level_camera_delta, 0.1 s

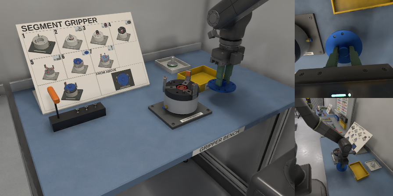R 269 374 754, 0 100 -1, 84 0 54, 27. Base. Camera 459, 1 51 86, 100 -1 0

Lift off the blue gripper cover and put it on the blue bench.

R506543504501500500473 B500500500
